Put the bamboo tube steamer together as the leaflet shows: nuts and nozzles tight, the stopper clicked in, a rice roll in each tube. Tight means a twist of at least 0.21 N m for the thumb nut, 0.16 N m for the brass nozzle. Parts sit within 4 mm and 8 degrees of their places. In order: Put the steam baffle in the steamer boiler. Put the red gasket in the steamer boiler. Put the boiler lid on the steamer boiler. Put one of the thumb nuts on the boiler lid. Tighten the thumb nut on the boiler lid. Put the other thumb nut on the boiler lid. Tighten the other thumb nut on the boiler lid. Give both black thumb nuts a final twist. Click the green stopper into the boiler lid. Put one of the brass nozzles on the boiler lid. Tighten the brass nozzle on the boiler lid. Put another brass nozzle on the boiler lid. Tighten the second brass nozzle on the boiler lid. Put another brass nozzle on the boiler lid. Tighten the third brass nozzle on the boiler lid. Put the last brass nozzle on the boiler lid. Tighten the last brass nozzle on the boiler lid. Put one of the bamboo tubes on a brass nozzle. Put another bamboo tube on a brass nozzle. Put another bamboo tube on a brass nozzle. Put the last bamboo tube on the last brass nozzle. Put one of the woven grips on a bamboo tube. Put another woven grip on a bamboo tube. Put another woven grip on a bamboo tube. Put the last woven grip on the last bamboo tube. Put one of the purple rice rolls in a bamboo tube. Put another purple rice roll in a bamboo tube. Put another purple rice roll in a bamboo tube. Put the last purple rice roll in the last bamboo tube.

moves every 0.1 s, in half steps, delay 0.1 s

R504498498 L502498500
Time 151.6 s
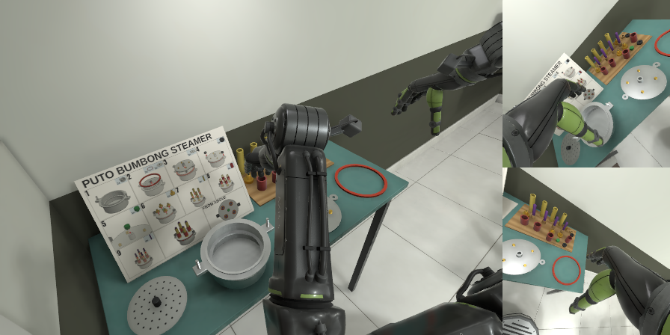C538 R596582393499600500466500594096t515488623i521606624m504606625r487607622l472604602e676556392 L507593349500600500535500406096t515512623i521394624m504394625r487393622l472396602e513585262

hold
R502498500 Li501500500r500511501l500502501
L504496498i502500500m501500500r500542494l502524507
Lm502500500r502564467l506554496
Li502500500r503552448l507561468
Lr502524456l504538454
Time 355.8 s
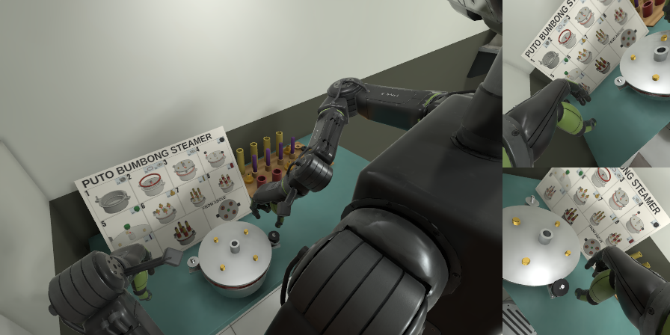C538 R503637364499600500413500549029t515516624i516577625m506544574r490540566l479539560e562575419 L438626316501600500536500407036t515479624i524428625m507428625r490460566l479461560e484632262

R502498498500468500500
R502498500500466500500
R502498502500466500500
R504498502500468500500
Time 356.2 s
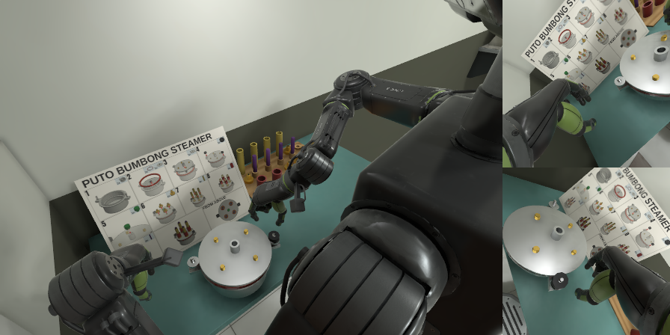C538 R503637364499600500403499526029t515516624i516577625m506544574r490540566l479539560e567571422 L438626316501600500536500407036t515479624i524428625m507428625r490460566l479461560e484632262

R504496500500468500500
R504498500498470500500e518478509
R502498500498482500500
hold
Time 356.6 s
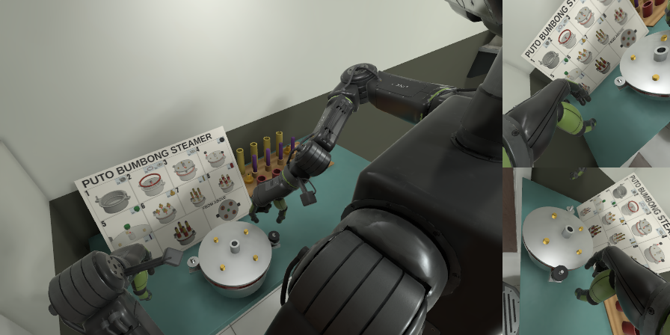C538 R503637364500600500400500502029t515516624i516577625m506544574r490540566l479539560e571568424 L438626316501600500536500407036t515479624i524428625m507428625r490460566l479461560e484632262

hold
hold
Rt500506500i499496500
hold
Rt500506500i500496500
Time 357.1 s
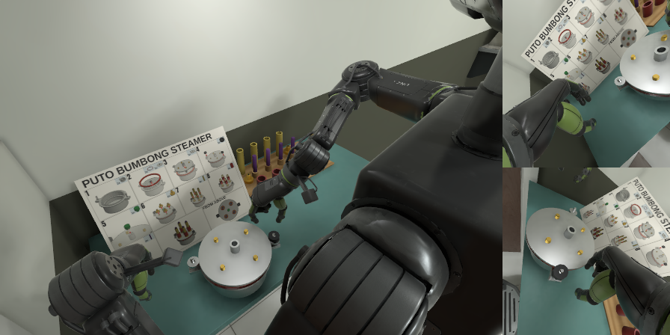C538 R503637364499600499400499500028t515517624i515577625m506544574r490540566l479539560e572567424 L438626316501600500536500407036t515479624i524428625m507428625r490460566l479461560e484631261

Rt500504500i500496500
Rt500504500i500496500
Rt500504500i500496500
Rt500504500i500496500
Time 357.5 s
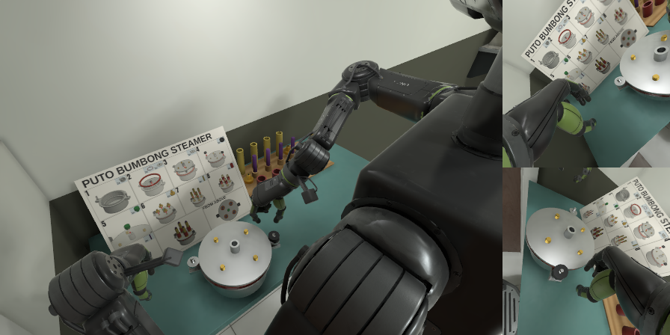C538 R503637364499600499400499500019t515524624i515571625m507544574r490540566l479539560e572567424 L438626316501600500536500407036t515479624i524428625m507428625r490460566l479461560e484631261

Rt500504500i500496500
Rt500504500i500496500
Rt500504500i500496500
Rt500504500i500496500
